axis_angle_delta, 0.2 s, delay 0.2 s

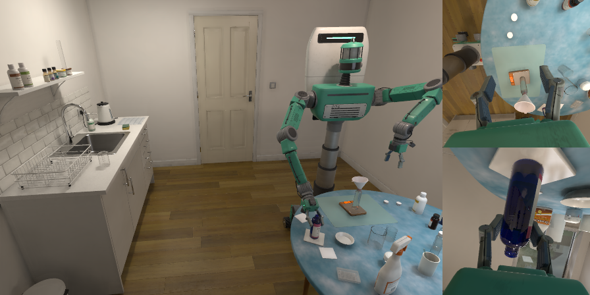R 721 -402 97, 91 -1 -42, 1 100 0, 46. L 487 133 310, 0 0 -100, 98 17 0, 80. Base. Camera 1752 -969 1010, -91 6 -40, 7 100 -1

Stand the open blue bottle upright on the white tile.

right position: -0.1 0.0 -0.3; rotation: 0.09 0.82 0.57 0.2; gripper: 9.0
left position: 0.0 0.0 0.0; rotation: -0.94 0.33 0.06 0.1
base: 0.0 0.0 0.0
